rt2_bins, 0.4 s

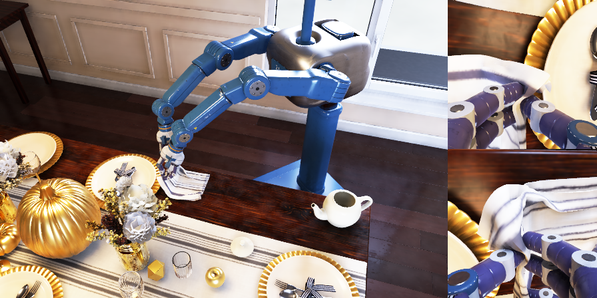R 700 -7 96, 5 24 -97, -75 65 12, 0, tips 0 -5 147, 12 8 148, -12 8 148. L 755 58 96, 37 -12 -92, 68 -65 36, 0, tips 0 6 147, 12 -7 148, -12 -7 148. Camera 1003 1125 1220, -32 -66 -68, -89 46 -2

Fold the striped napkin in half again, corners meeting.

0 123 133 126 131 133 128 255 128 128 128 128 128 128 128 128 128 123 133 126 132 134 128 255 128 128 128 128 128 128 128 128 128
